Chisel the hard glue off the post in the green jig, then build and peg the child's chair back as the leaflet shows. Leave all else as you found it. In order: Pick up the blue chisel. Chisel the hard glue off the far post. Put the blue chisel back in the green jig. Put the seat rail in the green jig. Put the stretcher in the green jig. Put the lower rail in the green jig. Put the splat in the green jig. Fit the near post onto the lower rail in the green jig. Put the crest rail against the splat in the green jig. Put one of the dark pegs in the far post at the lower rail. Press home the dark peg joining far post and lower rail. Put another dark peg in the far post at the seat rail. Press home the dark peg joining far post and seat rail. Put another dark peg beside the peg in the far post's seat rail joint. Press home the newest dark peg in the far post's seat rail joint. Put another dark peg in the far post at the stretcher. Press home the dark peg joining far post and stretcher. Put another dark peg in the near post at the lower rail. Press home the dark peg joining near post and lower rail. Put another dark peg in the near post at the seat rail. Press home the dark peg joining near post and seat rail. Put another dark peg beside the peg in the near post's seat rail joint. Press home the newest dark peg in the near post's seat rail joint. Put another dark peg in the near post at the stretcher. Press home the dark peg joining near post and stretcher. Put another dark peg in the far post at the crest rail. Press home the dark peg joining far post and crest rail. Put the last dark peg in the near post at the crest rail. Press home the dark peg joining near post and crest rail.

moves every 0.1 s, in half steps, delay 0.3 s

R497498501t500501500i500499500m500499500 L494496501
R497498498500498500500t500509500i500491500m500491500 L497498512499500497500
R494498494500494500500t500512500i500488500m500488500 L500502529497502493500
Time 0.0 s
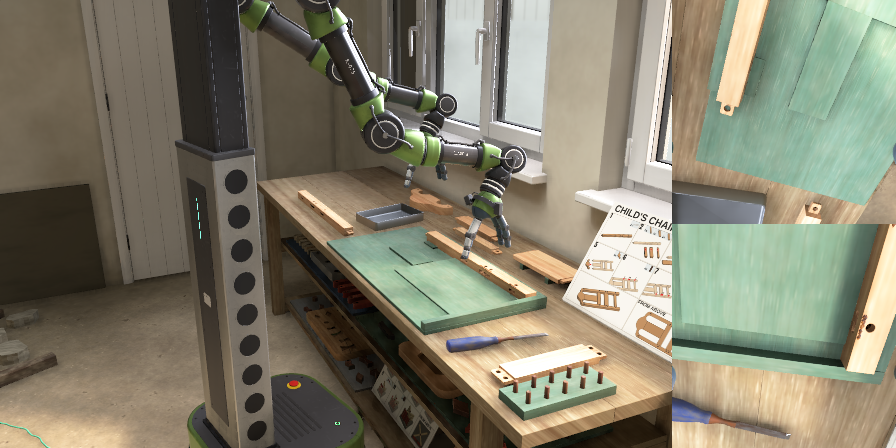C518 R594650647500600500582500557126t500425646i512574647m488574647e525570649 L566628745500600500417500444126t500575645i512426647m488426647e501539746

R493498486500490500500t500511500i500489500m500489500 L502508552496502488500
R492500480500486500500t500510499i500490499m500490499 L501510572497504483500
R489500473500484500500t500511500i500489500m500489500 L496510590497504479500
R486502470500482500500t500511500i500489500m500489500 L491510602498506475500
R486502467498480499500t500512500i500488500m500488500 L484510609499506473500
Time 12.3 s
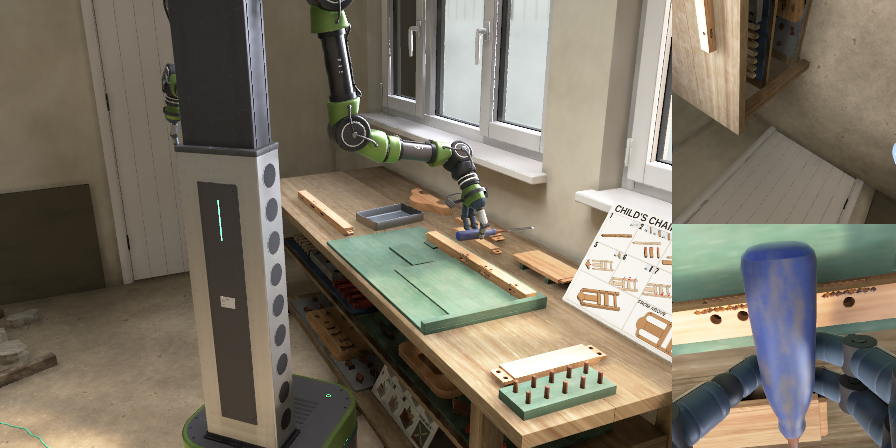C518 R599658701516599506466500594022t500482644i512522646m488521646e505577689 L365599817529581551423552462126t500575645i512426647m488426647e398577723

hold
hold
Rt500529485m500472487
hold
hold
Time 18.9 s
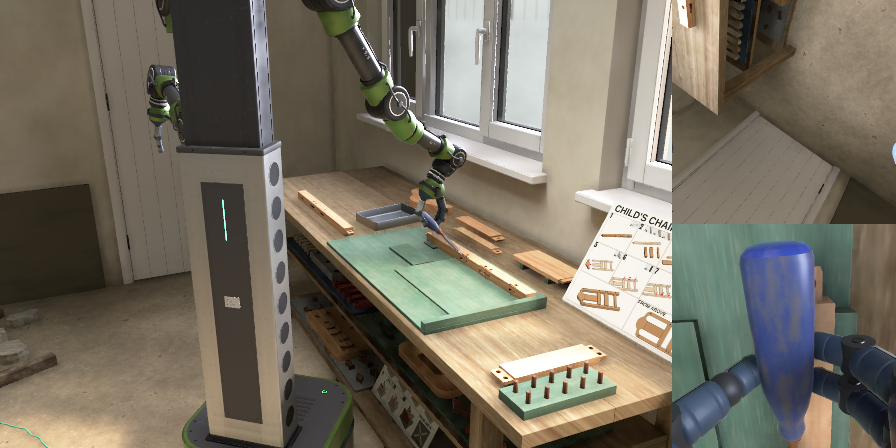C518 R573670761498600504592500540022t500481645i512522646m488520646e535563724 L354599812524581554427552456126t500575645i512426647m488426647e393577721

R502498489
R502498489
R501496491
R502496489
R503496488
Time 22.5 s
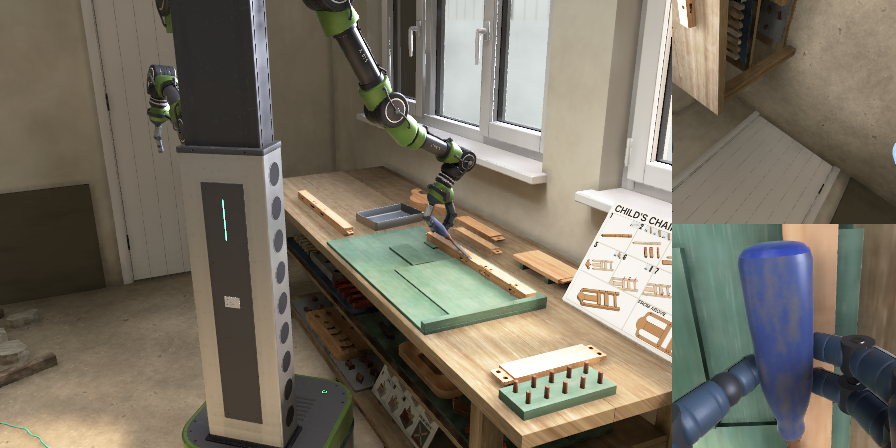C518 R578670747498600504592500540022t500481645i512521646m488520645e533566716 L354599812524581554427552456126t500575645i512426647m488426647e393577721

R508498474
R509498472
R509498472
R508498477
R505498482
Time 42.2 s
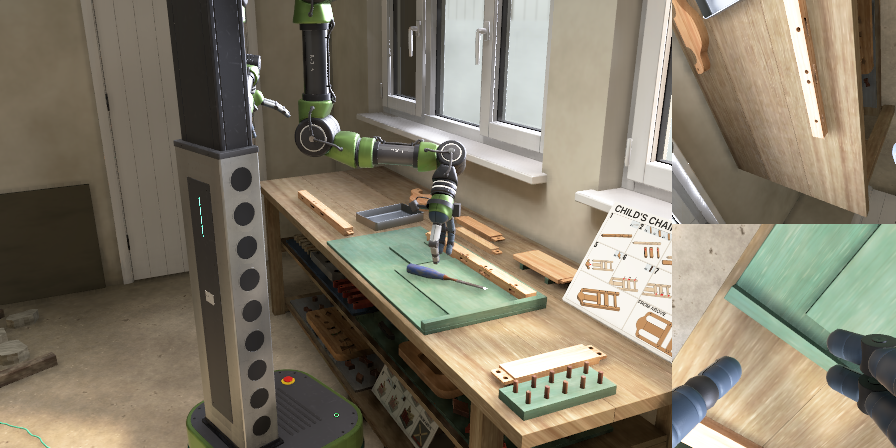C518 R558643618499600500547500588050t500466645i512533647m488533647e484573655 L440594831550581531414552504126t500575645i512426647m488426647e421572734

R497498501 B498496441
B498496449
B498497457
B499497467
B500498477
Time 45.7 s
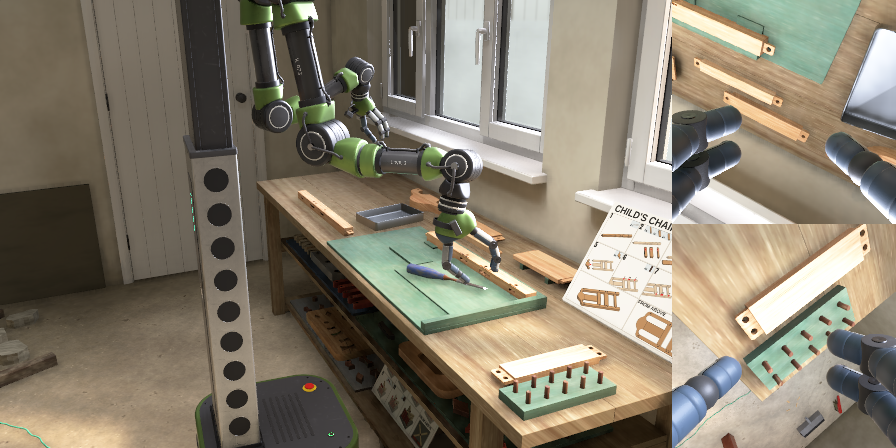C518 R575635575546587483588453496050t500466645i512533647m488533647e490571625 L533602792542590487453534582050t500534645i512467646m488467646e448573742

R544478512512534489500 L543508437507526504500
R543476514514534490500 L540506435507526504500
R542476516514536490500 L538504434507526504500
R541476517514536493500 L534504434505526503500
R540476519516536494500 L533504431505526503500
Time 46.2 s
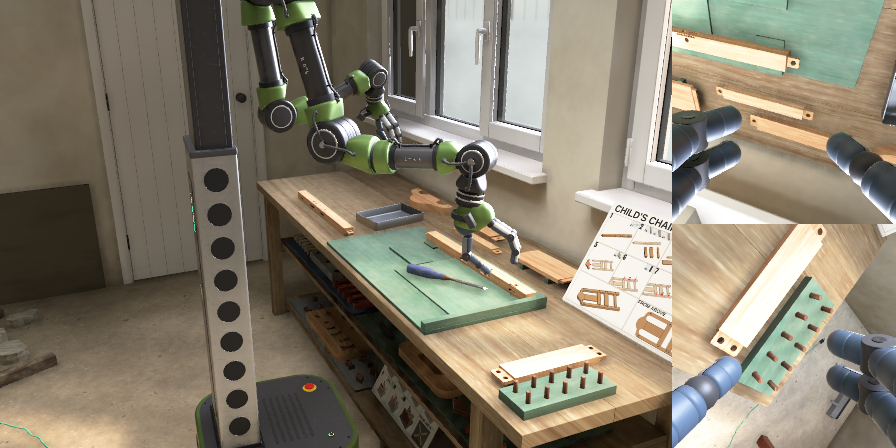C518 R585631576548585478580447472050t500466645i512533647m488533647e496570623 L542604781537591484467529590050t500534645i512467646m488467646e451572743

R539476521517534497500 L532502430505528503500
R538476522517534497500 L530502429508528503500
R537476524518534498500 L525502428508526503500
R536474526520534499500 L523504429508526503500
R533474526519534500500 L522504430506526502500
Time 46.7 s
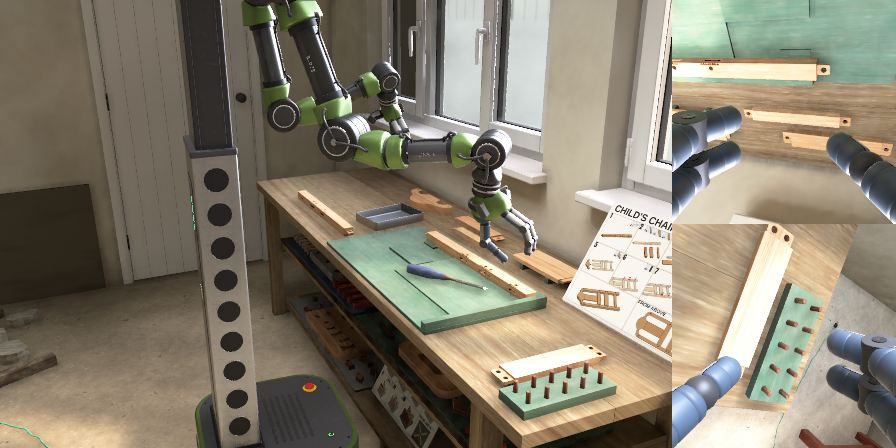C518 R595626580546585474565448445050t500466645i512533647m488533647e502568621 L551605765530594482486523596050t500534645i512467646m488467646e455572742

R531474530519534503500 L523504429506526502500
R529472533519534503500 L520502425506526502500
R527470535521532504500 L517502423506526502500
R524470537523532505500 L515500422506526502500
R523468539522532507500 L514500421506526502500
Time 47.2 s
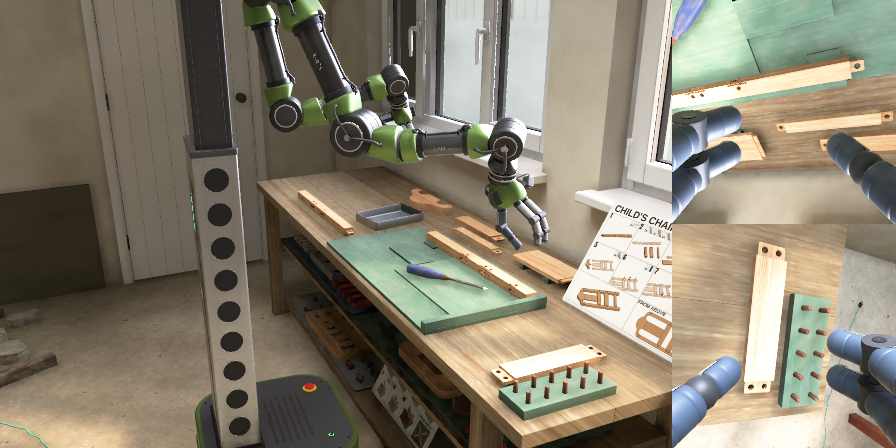C518 R603621585540588475548456424050t500466645i512533647m488533647e509565619 L557606750524595482504518598050t500534645i512467646m488467646e459571740

R520466542522530510500 L511498421508524503500
R518466545522530510500 L508500422508524503500
R516466549523528513500 L505502422507524500500
R517466551523528513500 L504502424507526500500
R517464551523528515500 L502502425507526500500
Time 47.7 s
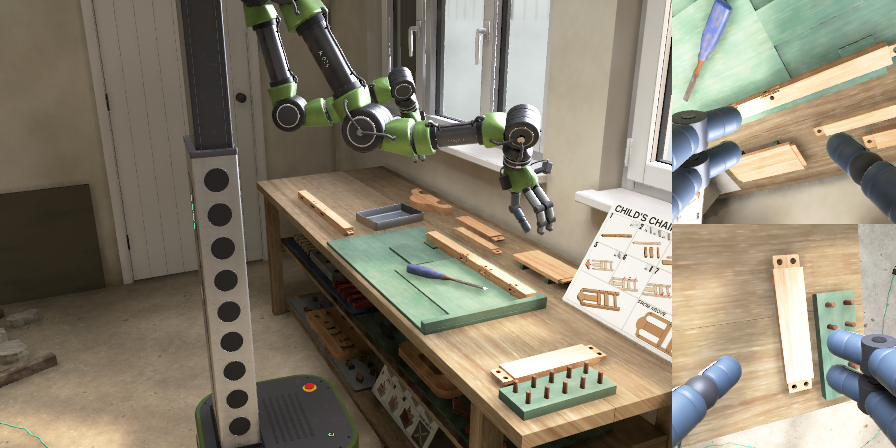C518 R609615593530593480530471409050t500466645i512533647m488533647e516562618 L560606733519597483522512597050t500534645i512467646m488467646e462571737

R515462553523528515500 L500500423506526502500
R511458553524526518500 L497500421507524500500
R511454553524524518500 L495500420507524500500
R507452555526524519500 L492500421507524500500
R505450558525522521500 L491498422506524499500
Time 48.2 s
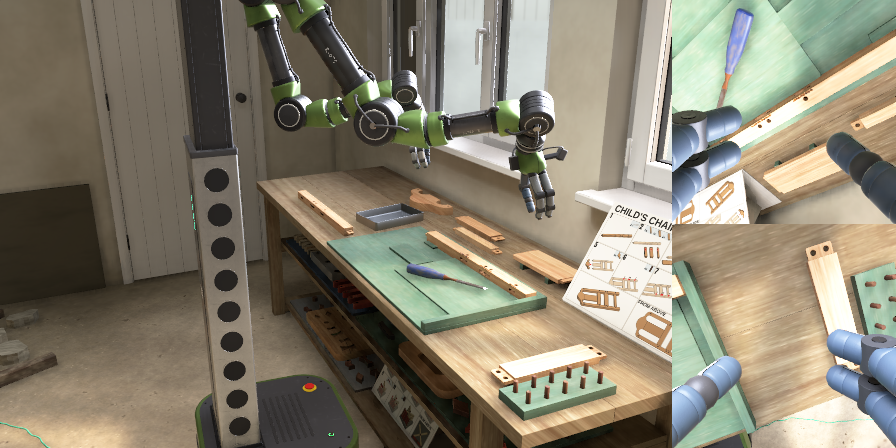C518 R612609603517598491511489401050t500466645i512533647m488533647e523558618 L562607717515598486540507591050t500534645i512467646m488467646e465570733

R502450556522520521500 L489498429506522499500
R501452553520518520500 L488498435506520499500
R499460545518514516500 L488500445504518501500
R500466536515510514500 L488500456503514499500
R499478523509506508500 L491500473
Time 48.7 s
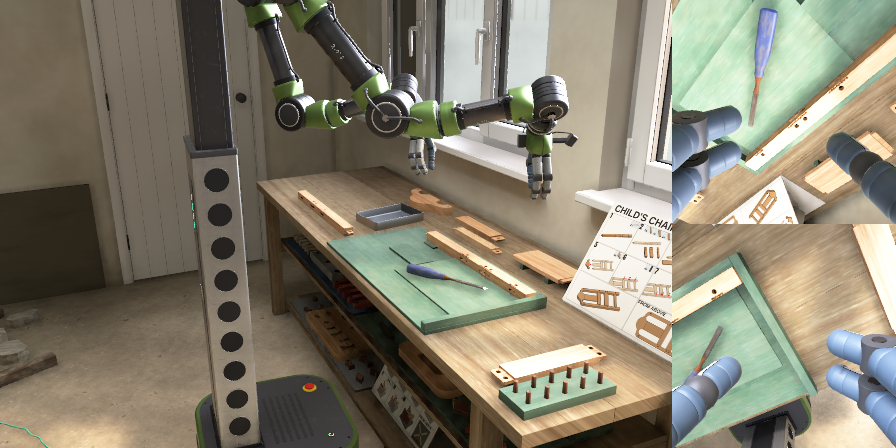C518 R614599615502600507494507400050t500466645i512533647m488533647e529554618 L561607700513598489555502584050t500534645i512467646m488467646e467569728

hold
hold
L496498502500500500500
hold
hold
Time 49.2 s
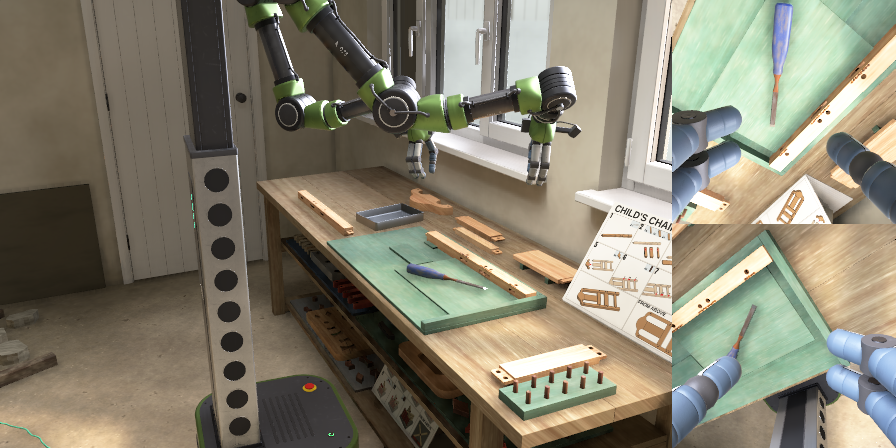C518 R614593622494599516486515402050t500466645i512533647m488533647e532552618 L559608691513599490562500578050t500534645i512467646m488467646e467568726

hold
hold
R494496501 L499498502
hold
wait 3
Rt500506503i500496502m500497502
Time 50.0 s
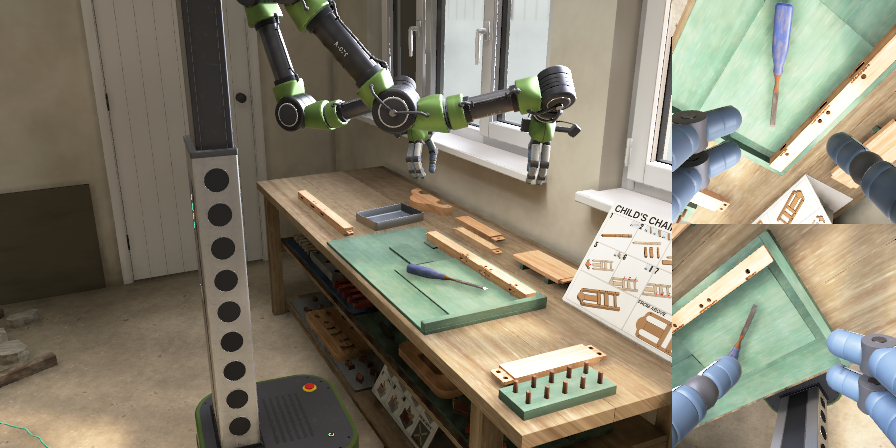C518 R614593622494599516486515402050t500466645i512533647m488533647e532552618 L559607691512599490562500578050t500534645i512467646m488467646e467568726

Rt500530504i500489506m500489506 L496498502
Rt500551498i500482508m500483508
Rt500564483i500481506m500481506
Rt500547482i500483502m500484503
Ri500489500
Rt500516489i500495500m500495500
Rt500511493i500488496m500486495
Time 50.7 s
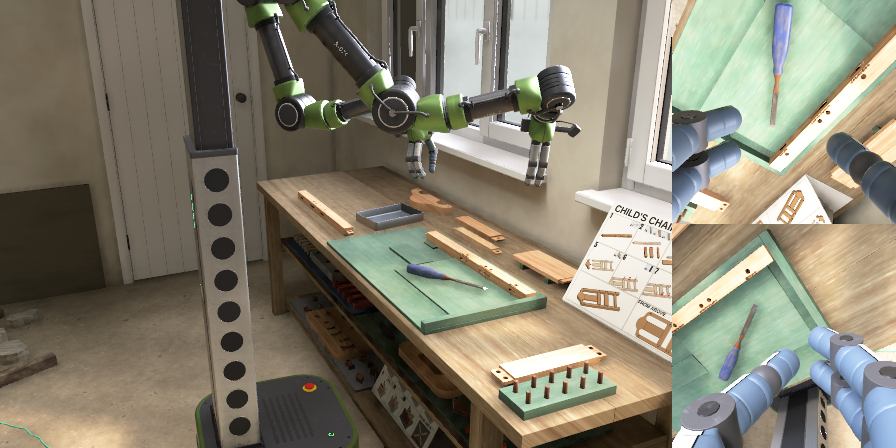C518 R614593622494599516486515402006t500501649i512524655m488523654e532552618 L559607691512599490562500578050t500534645i512467646m488467646e467568726

Rt500502497i500483483m500482484
Rt500487501i500481465m500483465
Rt500483502i500490455m500491456
Rt500480503m500496465
Rt500482506i500502478m500498478
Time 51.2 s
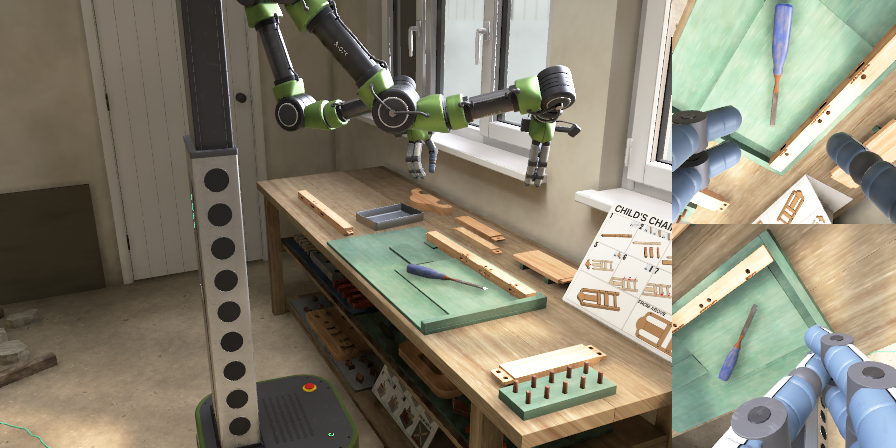C518 R614593622494599516486515402000t500520644i512521656m488521656e532552618 L559607692512599490562500578050t500534645i512467646m488467646e467568726

Rt500480511i500499488m500498488
Rt500478515i500499491m500499491
Rt500479515
R497502501 L499504502
R497512501e504510501 L499512502e504514498
R497524501e504524501 L497524501e504526498
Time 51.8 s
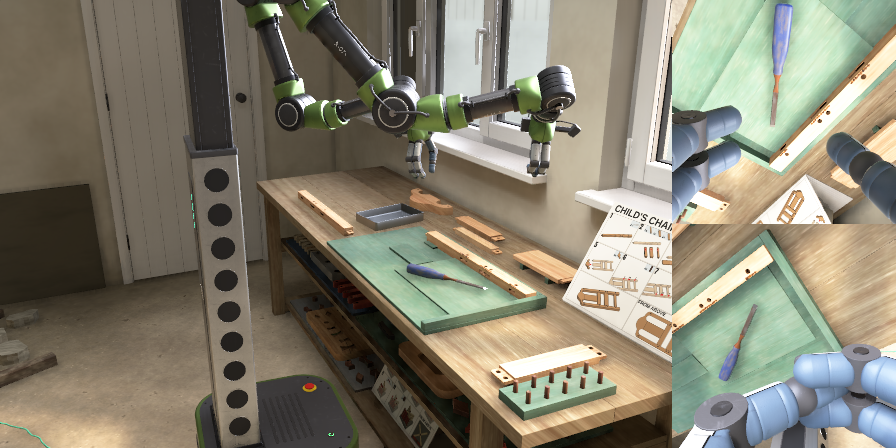C518 R614593622494599516486515402000t500525628i512513620m488513620e532552618 L559607691512599490562500578050t500534645i512467646m488467646e467568726

R496536502e504540501 L497538501e504542498
R498546503e503546499 L497548501e503548499
R498558503e503550499 L499560502e502552501
R497564501e503550499 L496564502e500552500
R497560501e503550499 L496560502e500552500
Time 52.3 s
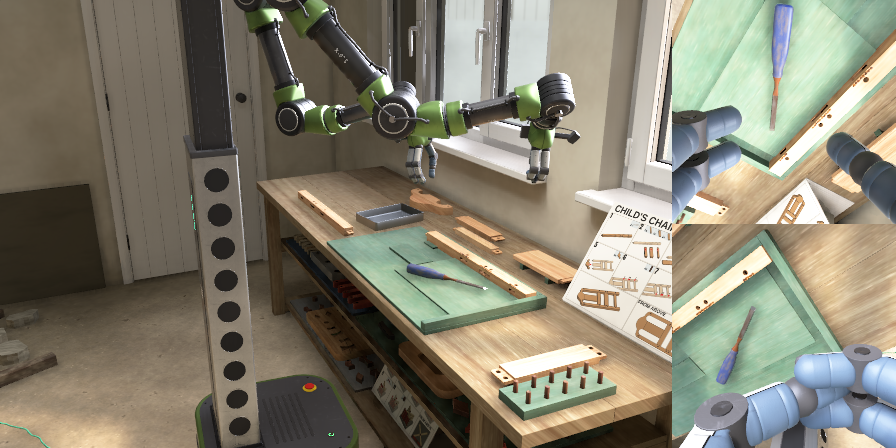C518 R614598622494599516486515402000t500526628i512514620m488513620e532555618 L559612691512599490562500578050t500534645i512467646m488467646e467572726

R497554501e503550499 L496554502e503552499
R496550502e503550499 L497552501e503552499
R496548502e503550499 L497550501e504552498
R496550502e503550499 L497550501e503552499
R497548501e503550499 L499548502e504552498
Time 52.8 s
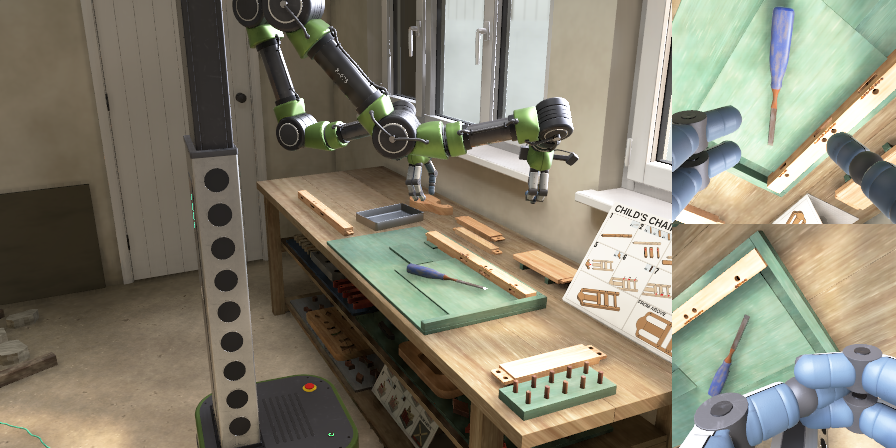C518 R614610622494599516486515402000t500526628i512514620m488513620e532566618 L559624692512599490562500578050t500534645i512467646m488467646e467583726

R497550501e503550499 L499550502e503552499
R497548501e503550499 L499550502e503552499
R496548502e503550499 L497550501e503552499
R496548502e503550499 L496550502e503552499
R496550502e503550499 L496552502e503552499
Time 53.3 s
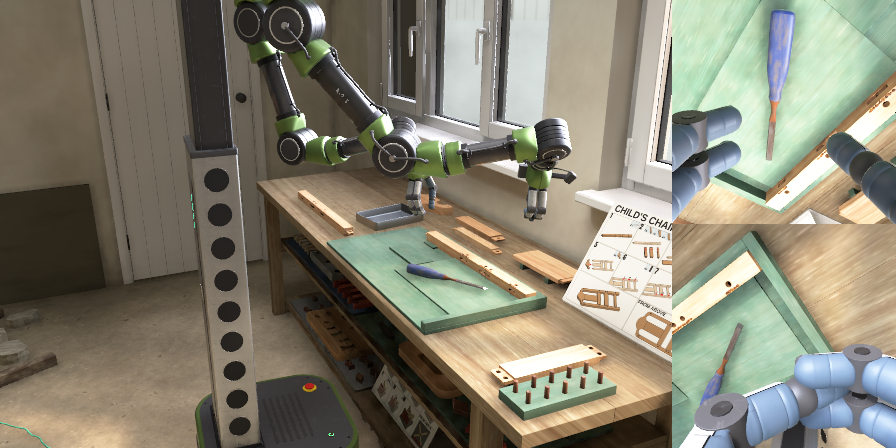C518 R614621622494599516486515402000t500526628i512514620m488513620e532577618 L559635691512599490562500578050t500534645i512467646m488467646e467594726

R497548501e504550501 L496550502e503552499
R499552502e503550499 L497552501e503552499
R499550502e504550501 L497550501e504552498
R497550501e503550499 L499550502e504552498
R497548501e503550499 L499550502e504552498
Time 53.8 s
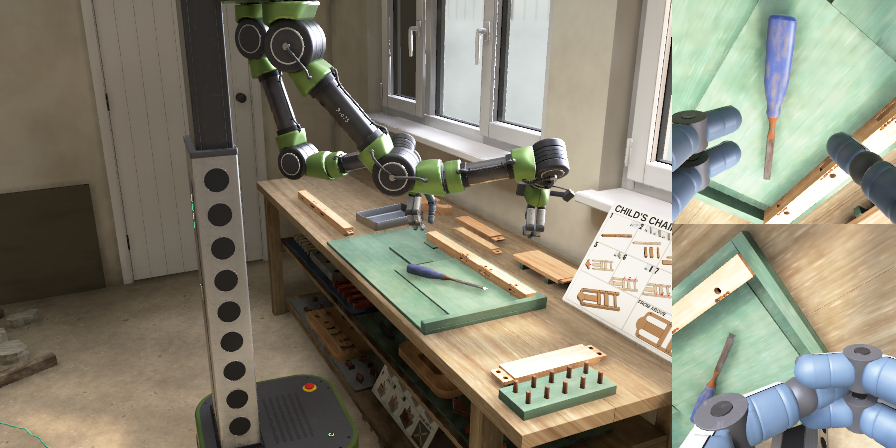C518 R614633622494599516486515402000t500526628i512514620m488513620e532588618 L559647692512599490562500578050t500534645i512467646m488467646e467605726

R497550501e503550499 L499550502e503552499
R496550502e503550499 L497552501e503552499
R497546501e503550499 L497548501e503552499
R497538501e504550501 L497538501e504552498
R499526502 L497526501
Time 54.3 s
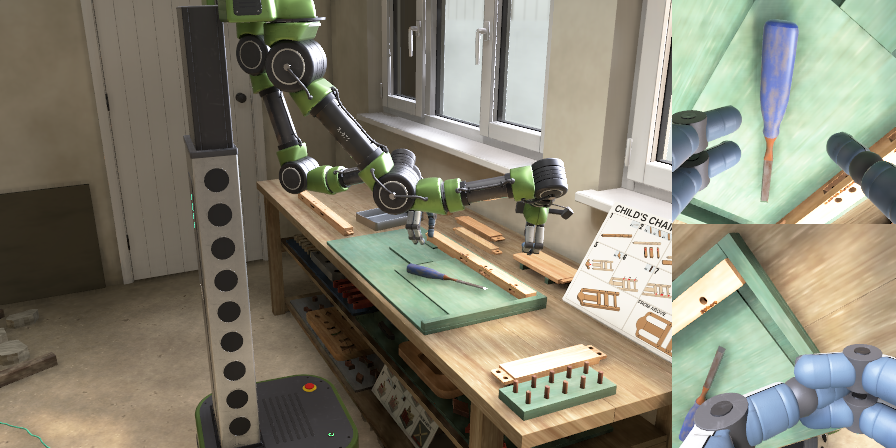C518 R614643622494599516486515402000t500526628i512514620m488513620e532600618 L559657692512599490562500578050t500534645i512467646m488467646e467616726

hold
hold
hold
hold
L500506500
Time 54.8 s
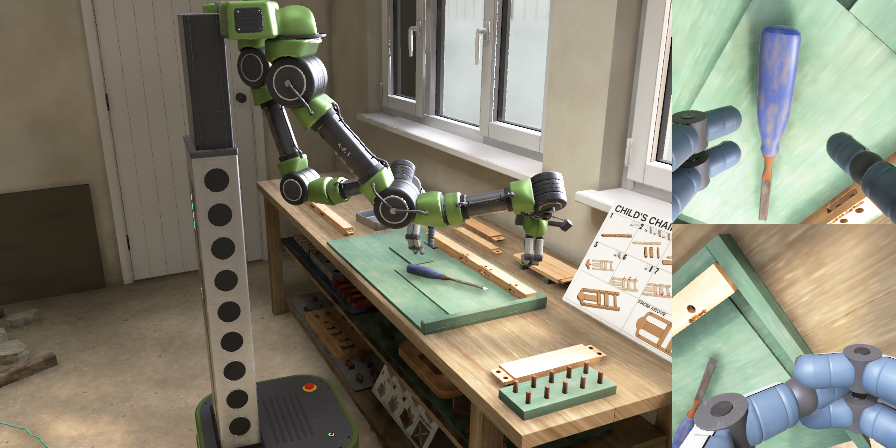C518 R614650622494598516486515402000t500526628i512514620m488513620e532608618 L559664691512599490562500578050t500534645i512467646m488467646e467625726

L499514497
R497498501 L502526494498502499500
L501534491
L501538491
L502542489498502499500
L502542489
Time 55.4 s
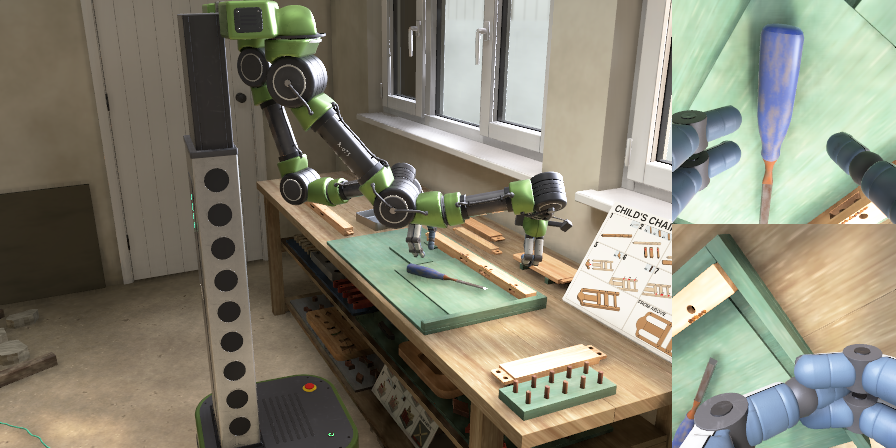C518 R614650622494599516486515402000t500526628i512514620m488513620e532608618 L560667691513599490563500578050t500534645i512467646m488467646e467625726

L502544489
L502542489499502497500
L504540491
L502534494
L502528497500500500500
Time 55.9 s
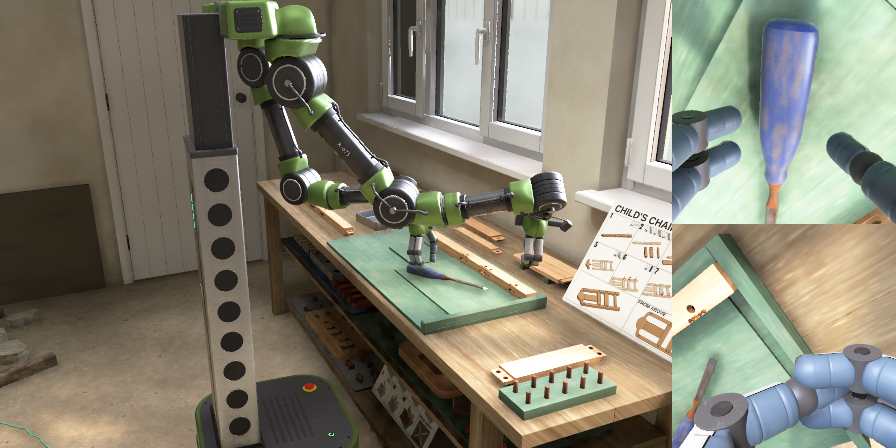C518 R614650622494599516486515402000t500526628i512514620m488513620e532608618 L560676688513599489563500577050t500534645i512467646m488467646e468625725

L501518498
L500508500
hold
hold
Lt500496500i500504500m500504500
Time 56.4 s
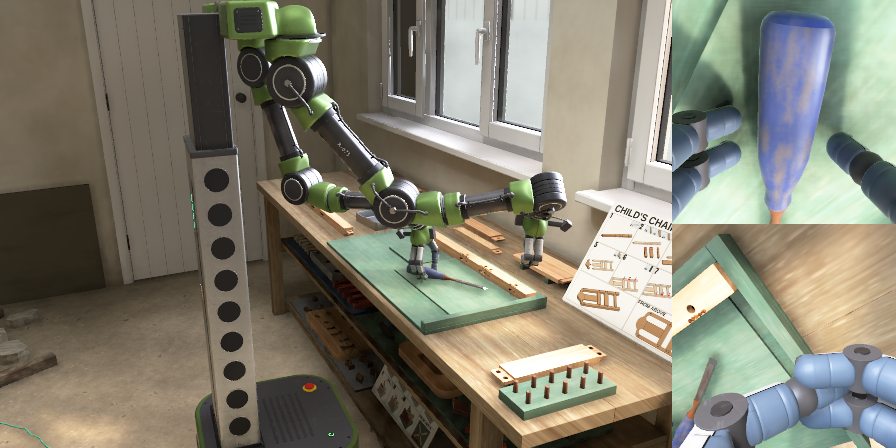C518 R614650622494599516486515402000t500526628i512514620m488513620e532608618 L561683687513599489564500577050t500534645i512467646m488467646e468625724

Lt500495500i500505500m500505500
hold
Lt500495500i500505500m500505500
Lt500495500i500505500m500505500
Lt500495500m500505500
Lt500495500i500505500m500505500
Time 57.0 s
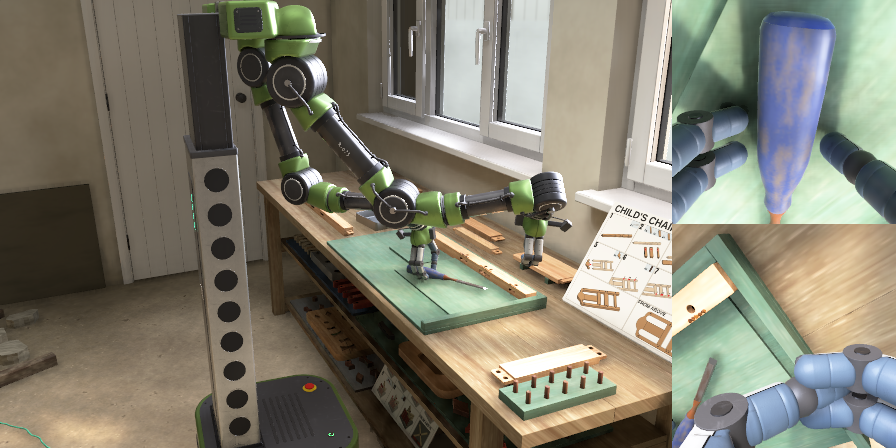C518 R614650622494599516486515402000t500526628i512514620m488513620e532608618 L561683687513599489564500577042t500530645i512471646m488471646e468625724

Lt500495500i500504500m500504500
Lt500495500i500504500m500505500
Lt500501500i500504500m500504500
Lt500499500i500500501m500499500
Lt500487495i500509497m500509497
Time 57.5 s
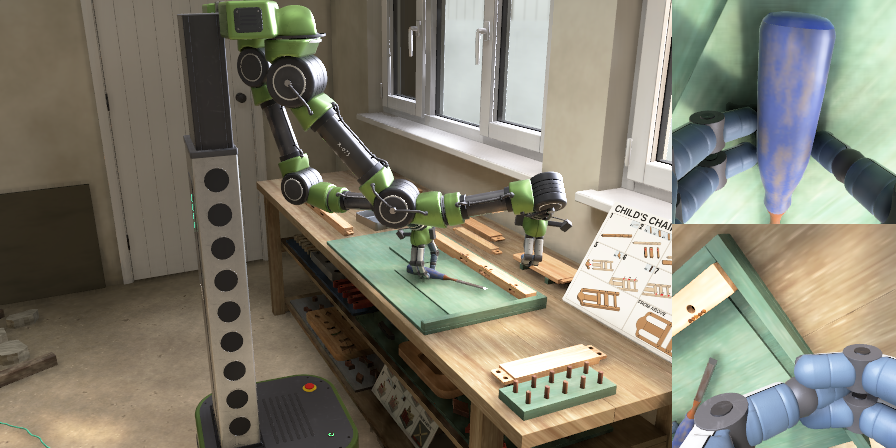C518 R614650622494599516486515402000t500526628i512514620m488513620e532608618 L561683687513599489564500577028t500523645i512477646m488478646e468625724

Lt500473488i500518493m500518493
Lt500467482i500526489m500526489
Li500526489
Lt500470484m500527488
Lt500471485i500527488
Rt500478513
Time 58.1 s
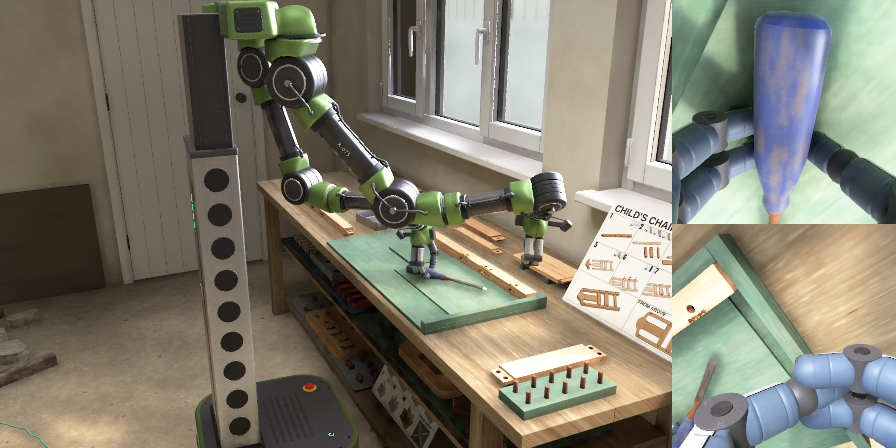C518 R614650622494599516486515402000t500526628i512514620m488513620e532608618 L561683687513599489564500577023t500519644i512479646m488480646e468625724

hold
Rt500478514
Rt500476516
Rt500475517
hold
Rt500474517
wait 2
Rt500473518
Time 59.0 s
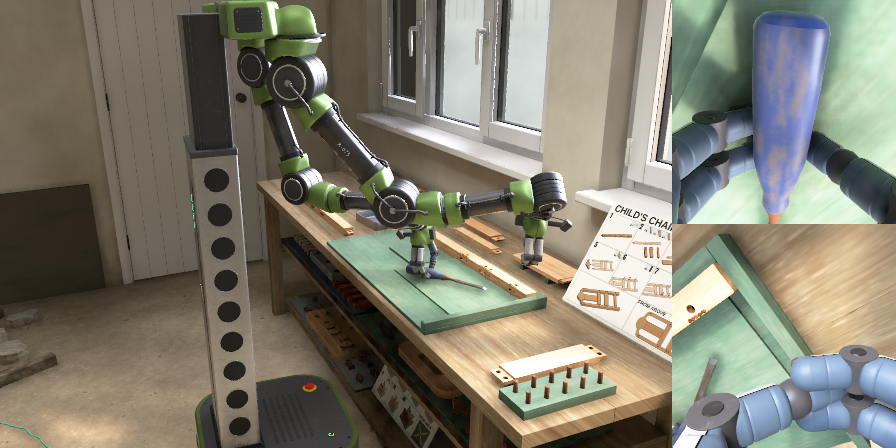C518 R614650622494599516486515402000t500523626i512511618m488511618e532608618 L561683687513599489564500577022t500518644i512479646m488480646e468625724

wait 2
Ri500502498m500502498
Rt500455524i500512513m500512513
Rt500431527i500535528m500535528
Rt500410520i500553527m500553527
Rt500412514i500560519m500560519 Lt500472486
Rt500443497
Rt500478494i500520498m500520498
Ri500510498m500510498
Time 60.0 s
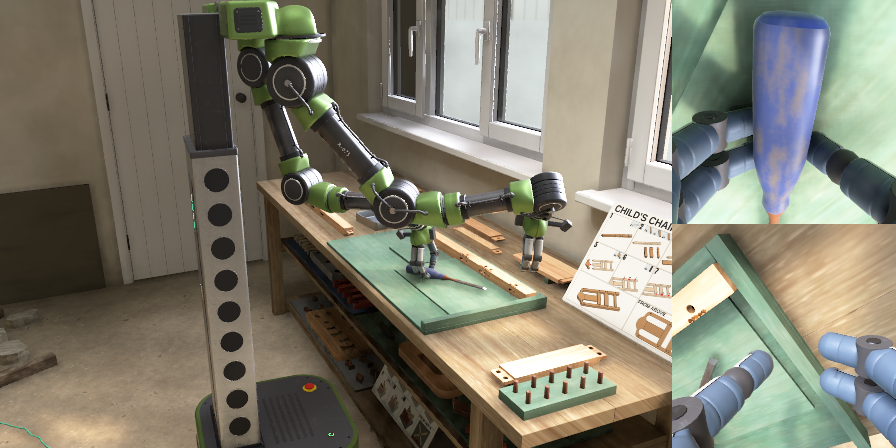C518 R614650622494599516486515402026t500485650i512528644m488528644e532608618 L561683687513599489564500577022t500518644i512479646m488480646e468625724

Rm500505499
R495498508t500503499i500496500m500496500 L497494501
R491498521i500495500m500495500 L497484501
R489496536502500501500i500495500 L497470501
R484496550t500504500i500496500m500496500 L497458501
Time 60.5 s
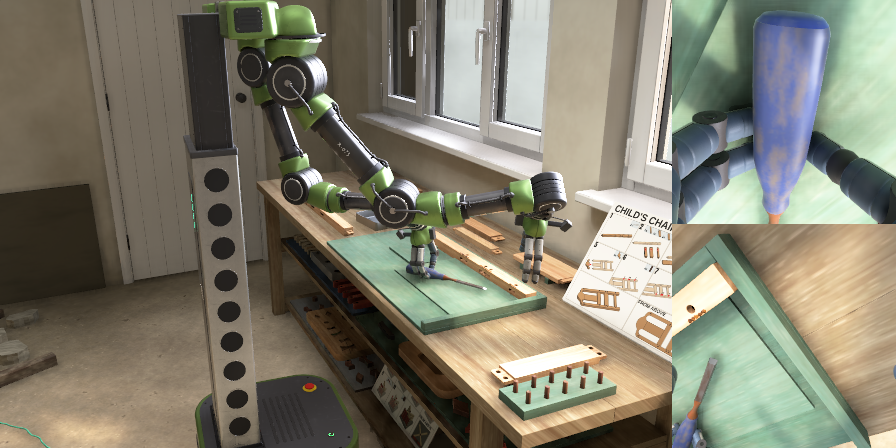C518 R614650622494599516486515402126t500426646i512574647m488573647e532608618 L561683687513599489564500577022t500519644i512479646m488480646e468625724

R482496565t500505500i500496500m500496500 L498448506
R481496576502500501500i500496500m500496500 L500444514500502500500
R480494582t500504500i500496500m500496500 L500448526501504503500
R479494584504502501500t500504500i500496500m500496500 L499456538502506504500
R479492584t500504500i500496500m500496500 L503464547504506505500
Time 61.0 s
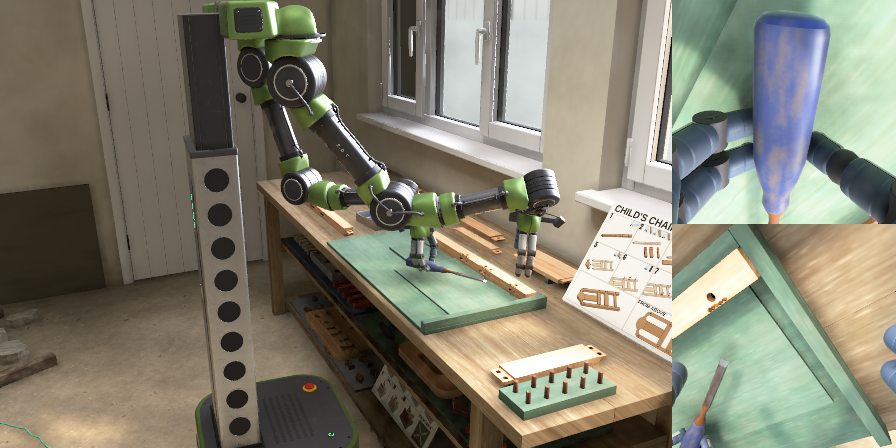C518 R612650631493598517486516402114t500433646i512565647m488565647e530611622 L561676687513599489564500577022t500519644i512479646m488480646e468625724

R477492583504502501500t500504500i500496500m500496500 L503470554506508506500
R477492583t500504500i500496500m500496500 L506474561507508507500
R475494582503500502500t500504500i500496500m500496500 L503476564506510509500
R475494582t500504500i500496500m500496500 L503476564506510509500
R477492583503500502500t500504500i500496500m500496500 L503476564505510508500
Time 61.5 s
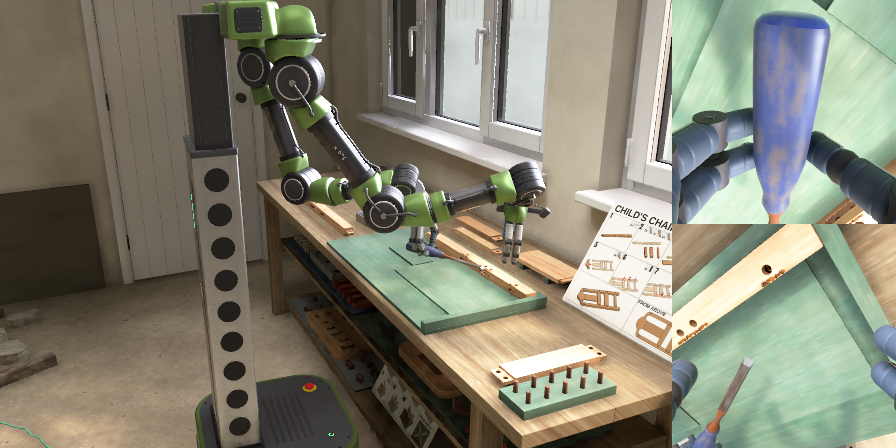C518 R608649648493598519485518403103t500439646i512559647m488559647e525615628 L562668696509599491567500574022t500519644i512479646m488480646e468625727

R477492586t500504500i500496500m500496500 L503476564506510506500t500472487i500528487m500528487
R478490588504500501500t500504500i500496500m500496500 L502474566506510506500
R476492587t500504500i500496500m500496500 L501476565507510507500
R474492583504502501500t500504500i500496500m500496500 L501476565507508507500
R474494583t500504500i500496500m500496500 L502478563507508507500
